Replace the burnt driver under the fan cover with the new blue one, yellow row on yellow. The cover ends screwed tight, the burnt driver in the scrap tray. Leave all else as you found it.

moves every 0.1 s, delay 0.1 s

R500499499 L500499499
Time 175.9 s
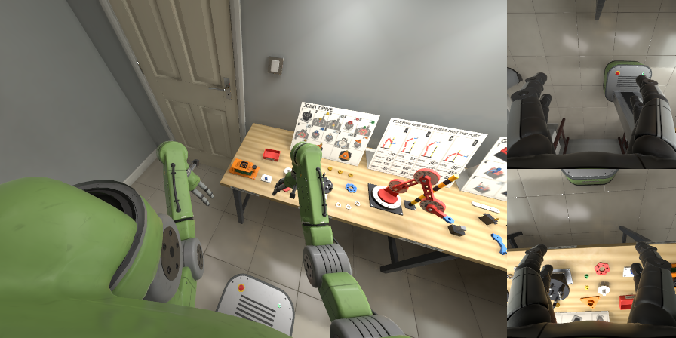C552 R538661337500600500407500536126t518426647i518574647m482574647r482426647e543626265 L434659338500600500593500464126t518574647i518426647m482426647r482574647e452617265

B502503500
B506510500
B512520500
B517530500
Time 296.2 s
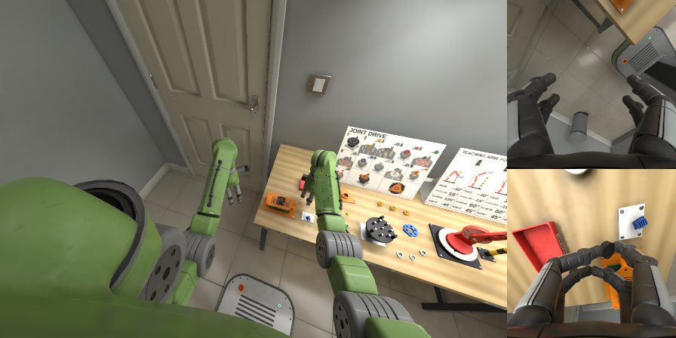C552 R563683349499600500454499411015t519509635i518539651m482505639r482494640e553624272 L474663344499600500531500405105t518560647i518440646m482440646r482560646e458620272

R506508502500495500500 L524501502501515499500
R506509502500495500500 L524501502500515500500
R506509502500495500500 L524502502500516500500
R505508501 L525502503500516499500
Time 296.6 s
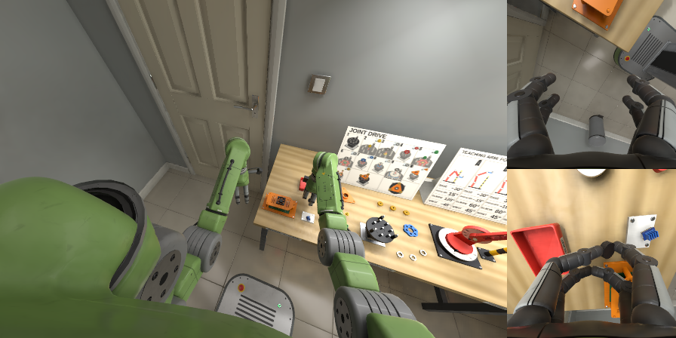C552 R566687350499600500461499408015t519509635i518539651m482505639r482494640e555624274 L484664345499600500508500400105t518560647i518439646m482439646r482561646e461621275

R503507500501499500500 L525502502500516499500
R502506499 L525501502500516499500
R501506499 L525502502500516500500
R501506499 L524501503501516500500
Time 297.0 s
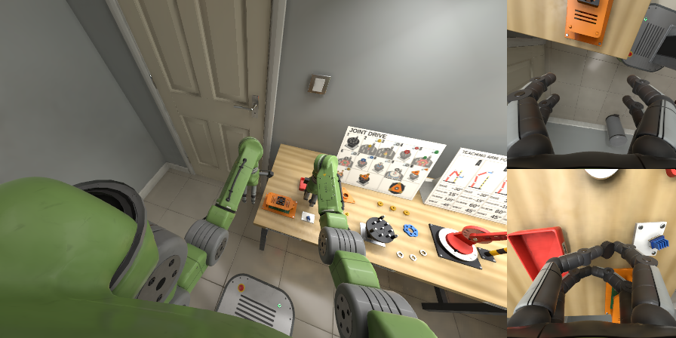C552 R567691351499600500464500407015t519509635i518539651m482505639r482494640e555624274 L495665347500600500484500401105t518560647i518439646m482439646r482561646e465621279

R502506500 L523500504501514499500
L514500502500509499500
R500500499
hold
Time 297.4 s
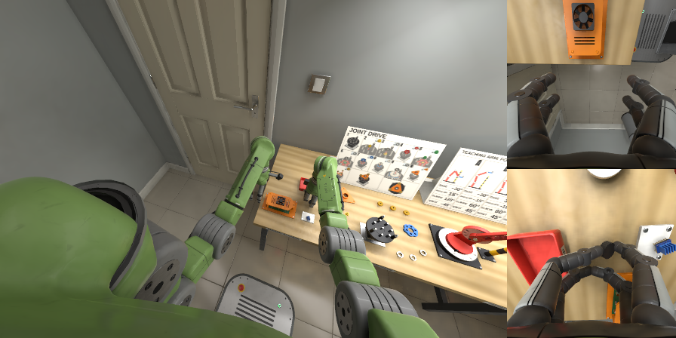C552 R568694351499600500464500407015t519509635i518539651m482505639r482494640e555624275 L504666348500600500465500406105t518560647i518439646m482439646r482561646e469622283

hold
hold
hold
L500499499
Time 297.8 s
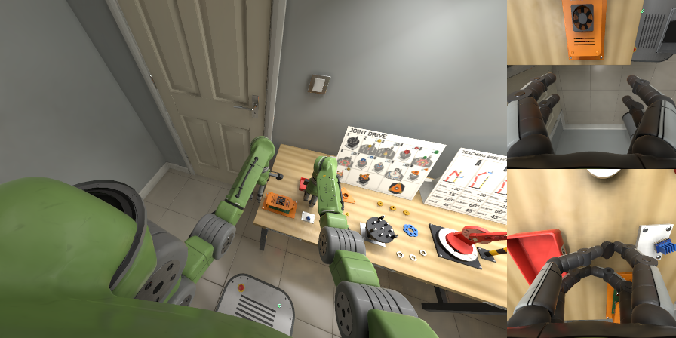C552 R568693351499600500464500407015t519509635i518539651m482505639r482494640e555624275 L504666348500600500464500407105t518560647i518439646m482439646r482561646e469622283

hold
hold
R500500499
R499501499
R499502498
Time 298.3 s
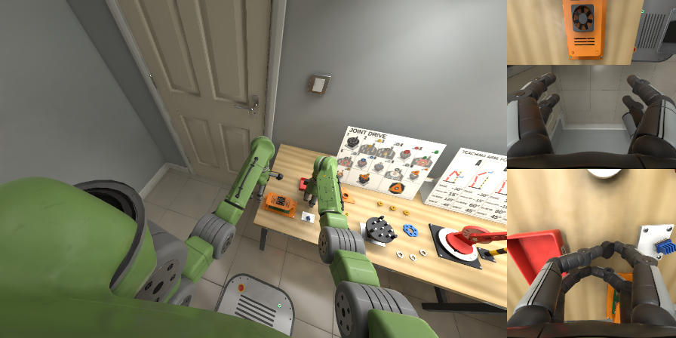C552 R568694351499600500464500407015t519509635i518539651m482505639r482494640e555624275 L504665348500600500465500407105t518560647i518439646m482439646r482561646e468622282

R499502498
R499502498
R500501499
R500501499
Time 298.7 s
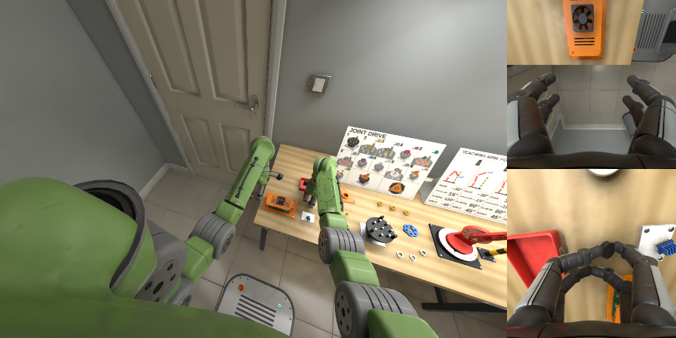C552 R568695351499600500464500407015t519509635i518539651m482505639r482494640e555625275 L504665348500600500465500407105t518560647i518439646m482439646r482561646e468622282

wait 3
R499500498
hold
hold
Rt500481512
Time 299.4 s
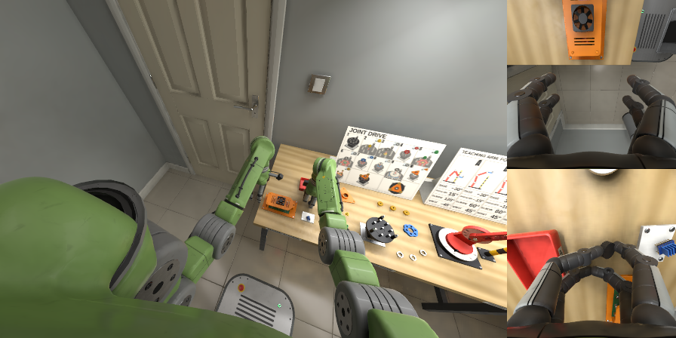C552 R568695351499600500464500407015t519509635i518539651m482505639r482494640e555625275 L504665348500600500465500407105t518560647i518439646m482439646r482561646e469622282

Rt500476512
Rt500481510i500501500
Rt500486501i500519501
Rt500496495i500519502
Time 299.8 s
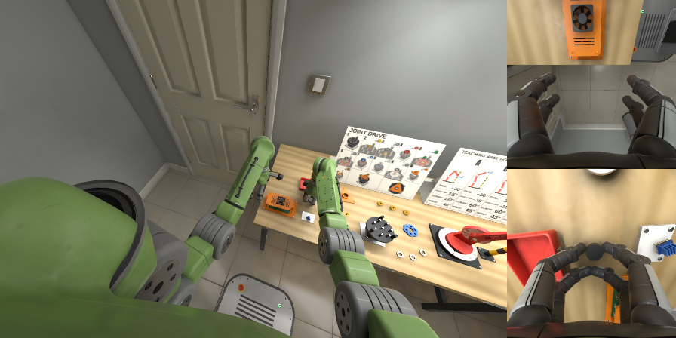C552 R567695351499600500464500407026t519485648i518527650m482505639r482494640e555625275 L504665349500600500465500407105t518560647i518439646m482439646r482561646e469622283

R500499499500500500500t500502496i500519500
Rt500507498i500519498
Rt500507500i500519498
R500499499t500503501i500511497
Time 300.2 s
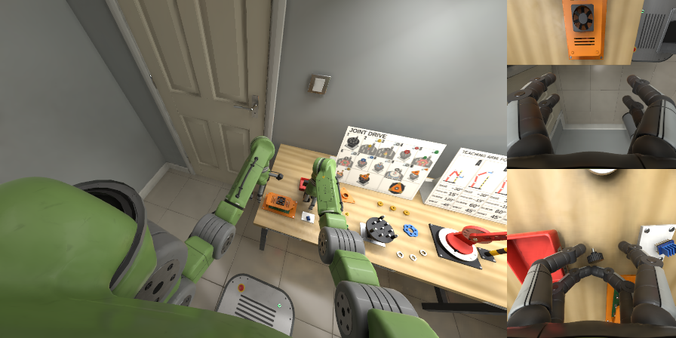C552 R567695351499600500464499407050t519486644i518552650m482505639r482494640e555624275 L504665348500600500465500407105t518560647i518439646m482439646r482561646e468622282

Rt500499502i500500498
Ri500498498
Rt500498502i500496499
Ri500497499
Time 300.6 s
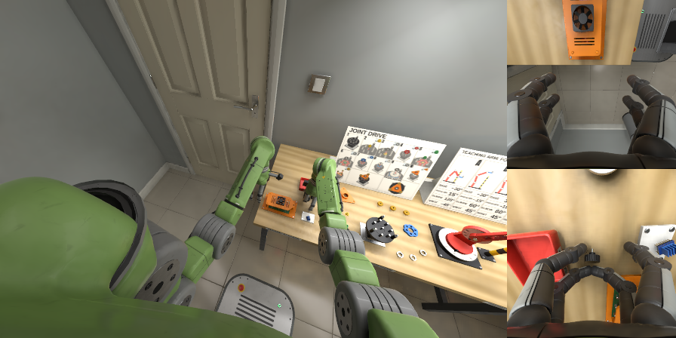C552 R567695351499600500464500407053t519487646i518556648m482505639r482494640e555625275 L504665348500600500465500407105t518560647i518439646m482439646r482561646e468622282

Ri500497499
hold
hold
hold
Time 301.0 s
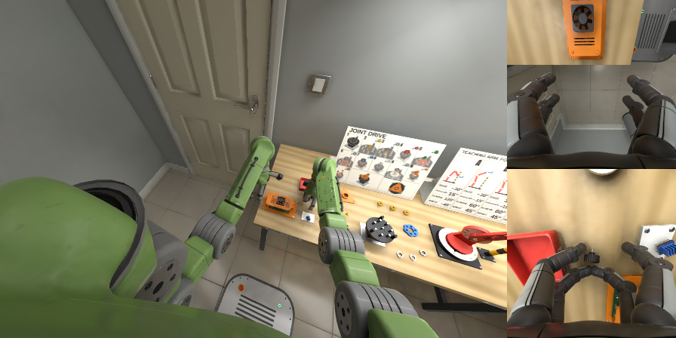C552 R568695351499600500464500407050t519486647i518552647m482505639r482494640e555625275 L504665348500600500465500407105t518560647i518439646m482439646r482561646e468622282

hold
R500495499
R500491499
R500489499
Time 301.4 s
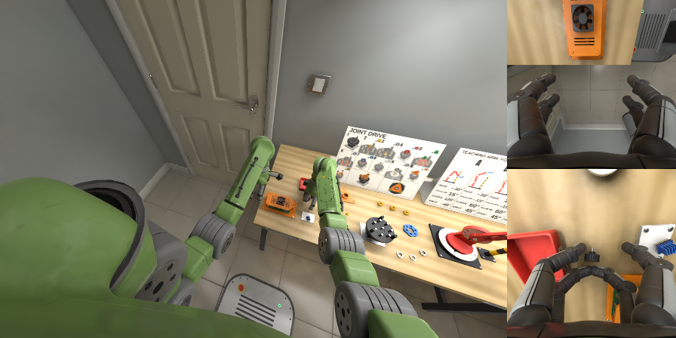C552 R567694351499600500464500407050t519486647i518552647m482505639r482494640e555625274 L504665348500600500465500407105t518560647i518439646m482439646r482561646e468622282

R500490499
R500489500 L506502498
R501490499 L512506497
R504491496 L515507496
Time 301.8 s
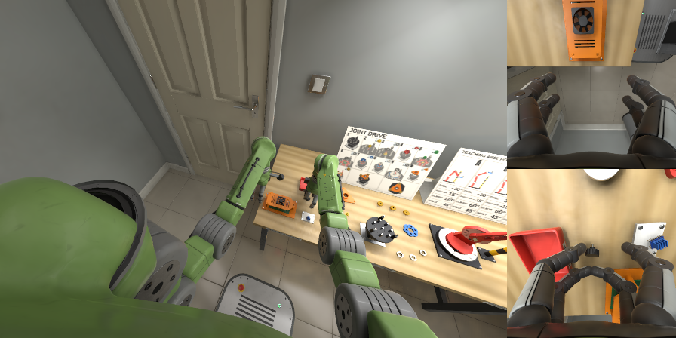C552 R568690351499600500464500407050t519486647i518552647m482505639r482494640e555624275 L506666348500600500465500406105t518560647i518439646m482439646r482561646e469622283

R507491492 L515507496
R508492490 L515506496501501500500
R508492490 L515506496
R507491490 L515506496
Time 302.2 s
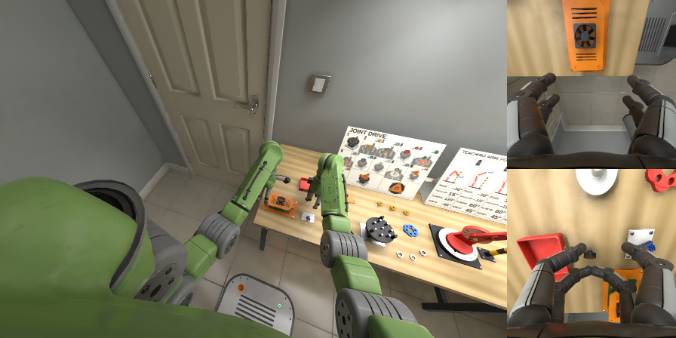C552 R570686348499600500464500407050t519486647i518552647m482505639r482494640e556625272 L512670347500600500464500407105t518560647i518439646m482439646r482561646e471623283

R507491490 L515508496
R508491491 L514507496
R508493490 L514506496
R508492491 L515506496500501500500
